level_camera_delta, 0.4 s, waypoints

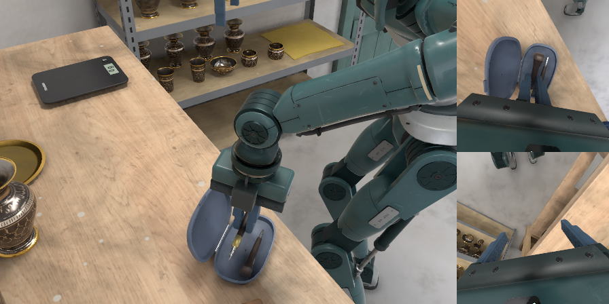R -6 382 968, 0 100 0, -26 0 -97, 110. L 19 532 467, -10 99 4, 93 11 -35, 9. Camera 594, -1 64 77, 100 1 0

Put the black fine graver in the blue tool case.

L498518501500500500491
